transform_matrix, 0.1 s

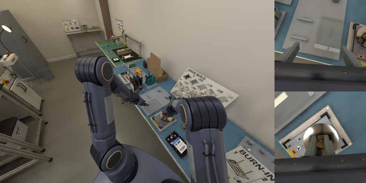R 508 25 57, 22 13 -97, 50 -86 0, 18. L 492 235 126, 61 -22 -76, -35 -94 0, 101. Camera 43 41 736, 61 34 -71, 49 -87 0
right matrix: 0.836 0.504 0.219 0.508 0.487 -0.864 0.131 0.025 0.255 -0.003 -0.967 0.057; gripper: 0.018
left matrix: 0.717 -0.345 0.606 0.492 -0.266 -0.938 -0.220 0.235 0.644 -0.003 -0.765 0.126; gripper: 0.101

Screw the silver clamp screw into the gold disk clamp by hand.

right matrix: 0.859 0.504 0.087 0.506 0.502 -0.864 0.047 0.024 0.099 0.003 -0.995 0.057
left matrix: 0.717 -0.346 0.606 0.492 -0.267 -0.938 -0.220 0.235 0.644 -0.004 -0.765 0.126
